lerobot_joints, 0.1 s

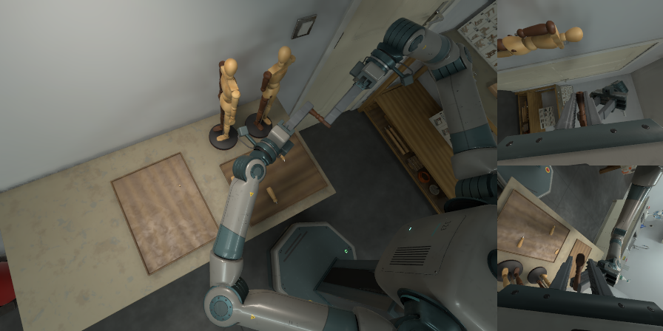R joints 96 49 -68 109 -58 71 -120, 546 -95 440, 1 72 -69, -8 69 72, 37. L joints 68 33 -59 102 -47 33 34, 615 -73 431, 2 -100 4, -5 4 100, 18. Torso joints 744. Base. Camera 530 405 1028, 14 -35 -93, -73 -66 14
{"right_j1.pos": 95.8, "right_j2.pos": 48.6, "right_j3.pos": -68.2, "right_j4.pos": 108.8, "right_j5.pos": -57.8, "right_j6.pos": 71.1, "right_j7.pos": -120.0, "right_grip.pos": 29, "left_j1.pos": 67.7, "left_j2.pos": 32.8, "left_j3.pos": -59.0, "left_j4.pos": 101.9, "left_j5.pos": -46.7, "left_j6.pos": 32.9, "left_j7.pos": 34.1, "left_grip.pos": 14, "t1.pos": 743.7, "forward.pos": 0.0, "left.pos": 0.0, "turn_left.pos": 0.0}

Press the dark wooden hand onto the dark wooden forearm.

{"right_j1.pos": 96.9, "right_j2.pos": 49.8, "right_j3.pos": -66.9, "right_j4.pos": 107.3, "right_j5.pos": -55.7, "right_j6.pos": 73.8, "right_j7.pos": -121.1, "right_grip.pos": 29, "left_j1.pos": 66.0, "left_j2.pos": 34.5, "left_j3.pos": -58.3, "left_j4.pos": 102.8, "left_j5.pos": -48.1, "left_j6.pos": 33.0, "left_j7.pos": 31.0, "left_grip.pos": 0, "t1.pos": 743.7, "forward.pos": 0.0, "left.pos": 0.0, "turn_left.pos": 0.0}
